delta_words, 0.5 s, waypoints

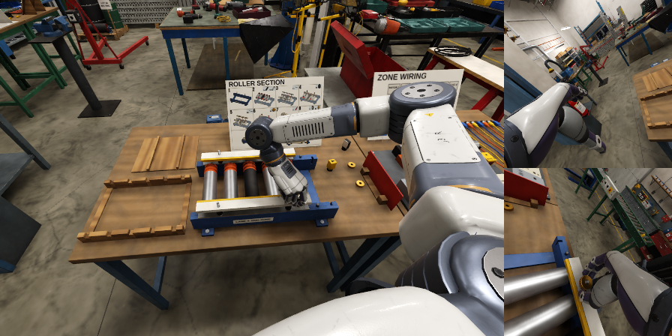R 113 528 384, 0 100 0, 77 0 -64, 30, tips 15 25 124, 24 69 125, 6 70 125, -10 40 66, -22 39 59. L -530 178 88, -19 91 38, 41 42 -81, 96, tips 15 12 123, 21 -106 124, 4 -106 125, -13 -107 122, -28 -104 102. Base. Camera 662, 0 72 69, 100 0 0

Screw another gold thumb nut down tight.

R away 1 tipaway 0 close 20t501508499i499493499m500496499r500500498l501500499 L right 0 tipaway 0 B500500501
